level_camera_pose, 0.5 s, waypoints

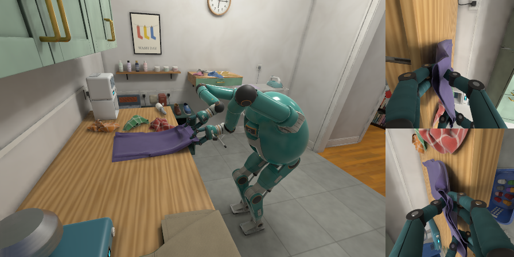R -19 478 985, -83 51 -22, 49 86 13, 0, tips 0 -12 146, 12 4 147, -12 4 146. L 9 486 867, -95 18 -25, -18 -98 -4, 0, tips 0 -5 141, 12 -22 145, -12 -21 145. Base. Camera 1433, 1 44 90, 100 -3 0
R495620496417551478549586513000t500500500i500500500m500500500 L502621467405518475482402496000t500500500i500500500m500500500 B500500500

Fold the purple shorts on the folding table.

R494600496412543477541590511000t500528484i500478488m500480489 L500603466406525476476403494000t500481487i500518493m500518494
